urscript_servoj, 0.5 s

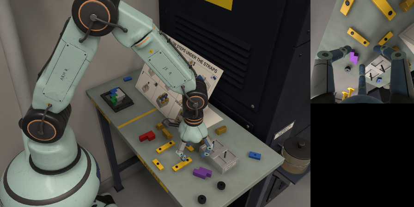R joints 26 20 116 5 36 -46, 373 -192 934, 0 0 -100, 96 27 0, 61, tips 0 -38 146, 34 20 146, -34 19 147. Torso joints 280. Base. Camera 10 -697 1679, 32 69 -65, 89 -46 -4
servoj([0.4594, 0.3567, 2.0326, 0.0953, 0.6305, -0.8051])
rq_move(145)
set_thumb([0.000, -0.038, 0.146])
set_index([0.034, 0.020, 0.146])
set_middle([-0.034, 0.019, 0.147])
set_torso([0.280])
set_base([0.000, 0.000, 0.0000])

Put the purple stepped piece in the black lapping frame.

servoj([0.5620, 0.4707, 1.9104, 0.1192, 0.6533, -0.5682])
set_index([0.034, 0.019, 0.146])
set_middle([-0.033, 0.019, 0.146])
